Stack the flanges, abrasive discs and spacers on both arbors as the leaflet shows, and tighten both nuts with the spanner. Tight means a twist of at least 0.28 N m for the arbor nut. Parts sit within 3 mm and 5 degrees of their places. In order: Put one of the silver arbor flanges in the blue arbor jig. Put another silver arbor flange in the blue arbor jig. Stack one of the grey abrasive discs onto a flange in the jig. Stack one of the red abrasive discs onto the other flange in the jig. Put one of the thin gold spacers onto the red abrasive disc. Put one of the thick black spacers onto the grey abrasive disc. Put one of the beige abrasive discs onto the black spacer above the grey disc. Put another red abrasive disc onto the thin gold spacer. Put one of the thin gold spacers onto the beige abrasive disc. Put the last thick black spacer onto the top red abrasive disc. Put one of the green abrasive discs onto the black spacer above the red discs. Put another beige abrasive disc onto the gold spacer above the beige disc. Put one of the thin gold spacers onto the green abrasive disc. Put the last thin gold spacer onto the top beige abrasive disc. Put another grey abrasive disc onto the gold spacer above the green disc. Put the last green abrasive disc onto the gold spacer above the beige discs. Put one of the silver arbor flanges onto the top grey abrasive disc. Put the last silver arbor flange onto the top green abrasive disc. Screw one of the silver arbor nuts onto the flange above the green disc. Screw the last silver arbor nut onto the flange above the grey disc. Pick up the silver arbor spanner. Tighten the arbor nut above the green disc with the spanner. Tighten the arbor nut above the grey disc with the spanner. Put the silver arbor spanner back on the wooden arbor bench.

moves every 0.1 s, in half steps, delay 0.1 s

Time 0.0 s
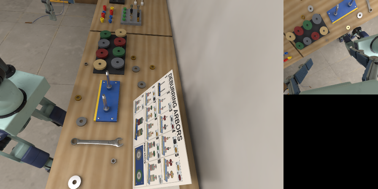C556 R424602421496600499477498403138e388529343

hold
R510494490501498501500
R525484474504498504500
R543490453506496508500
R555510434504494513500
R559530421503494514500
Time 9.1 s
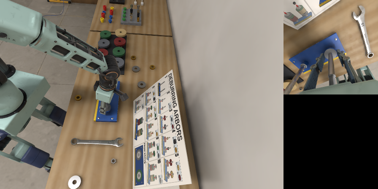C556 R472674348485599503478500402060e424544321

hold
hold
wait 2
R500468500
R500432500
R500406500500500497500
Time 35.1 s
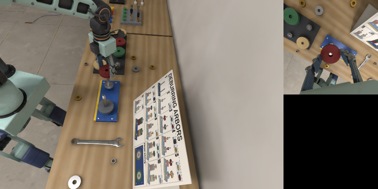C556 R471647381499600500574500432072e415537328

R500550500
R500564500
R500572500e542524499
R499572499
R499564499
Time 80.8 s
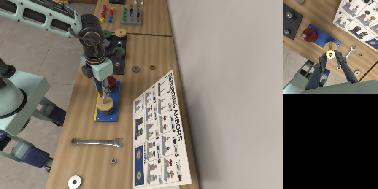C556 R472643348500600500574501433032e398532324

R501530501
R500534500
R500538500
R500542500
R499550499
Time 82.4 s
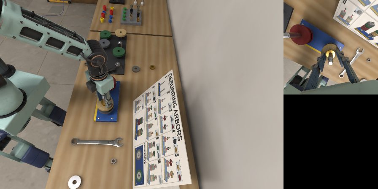C556 R472661348500600500574500433049e410537317

hold
hold
hold
R500472500500502500500
R506442503501506499500
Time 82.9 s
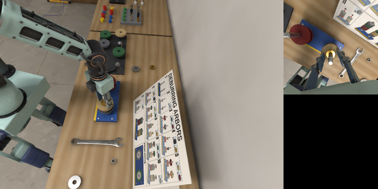C556 R471661348500600500574500432050e408536318

R527432515503516497500
R550444529506528494500
R570466545507534493500
R579488557508534491500
R580502558507534490500
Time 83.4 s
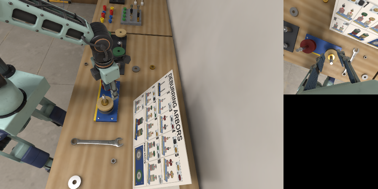C556 R483647355505600504557500418050e411536321

R573504557505536489500
R563502558507536487500
R559500557505536486500
R559502563504536487500
R561504567504534487508
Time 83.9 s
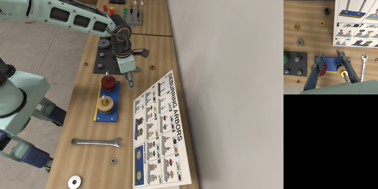C556 R502647371517598505527500404050e423542329

R569508570503530486500e545530546
R578512569501528484500e553540551
R587520559501522487500
R596524545501514490500
R605528524500510492500
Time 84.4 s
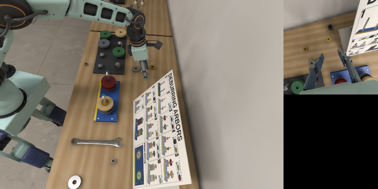C556 R523651388527596500502500400057e439554342

R605532504500506494500
R606534485501506496500
R600538471501510499500
R587550467500516503500
R576564468500520503500
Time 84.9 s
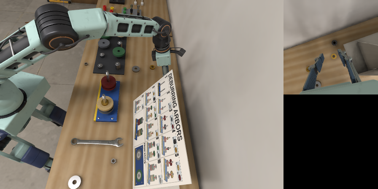C556 R551660386528596498492500400058e456580349

R550568471500520503500
R526562473500516503500
R511540483501510501500
R504516493
R501502499
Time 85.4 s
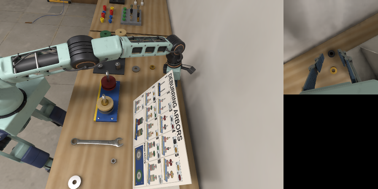C556 R560674380524597495478500402058e461597352

hold
hold
hold
R500518500
R500538500
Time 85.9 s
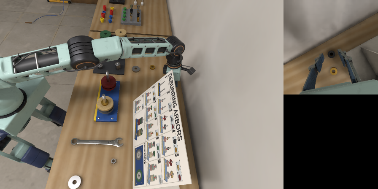C556 R560675380524597495478500402058e462597352

R500546500
R500536500
R499520501
hold
R500500500
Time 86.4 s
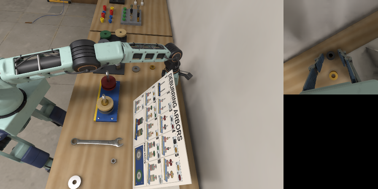C556 R560684380524597495478500402058e462600352

R500500500500500500464
hold
hold
hold
hold
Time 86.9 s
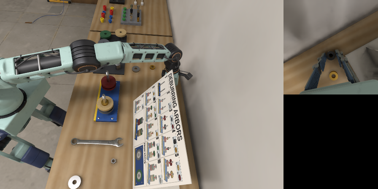C556 R560684380524597495478500402033e462600352

hold
hold
hold
hold
hold
R500470503
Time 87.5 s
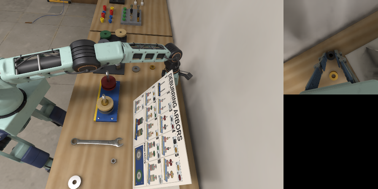C556 R560684380524597495478500402032e462600352

R497438509
R488412519500502500500
R476406527500506500500
R462402525499508501500e477434500
R452406518500506503500
